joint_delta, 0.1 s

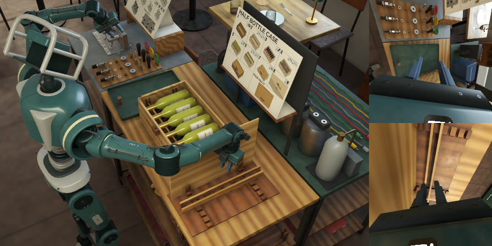R joints 106 63 -120 71 -75 81 -10, 487 -484 194, -5 5 -100, 24 -97 -6, 20. L joints 126 70 -105 112 82 -84 -72, 488 354 390, 52 11 -84, 80 -41 44, 40. Torso joints 509. Base. Camera -240 -1199 1483, 41 56 -72, 81 -59 0

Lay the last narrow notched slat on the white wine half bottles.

R435504486512475403655500 B500500500
